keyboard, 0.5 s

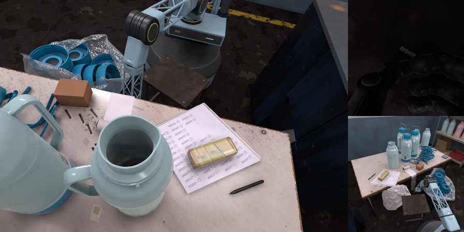R -69 1210 590, 23 97 10, -58 5 81, 0, tips 0 0 176, 30 15 133, 0 14 132, -30 15 132. Camera 1237, 10 85 51, 99 -12 0

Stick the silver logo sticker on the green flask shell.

> a6 f4 w3 e3 j2
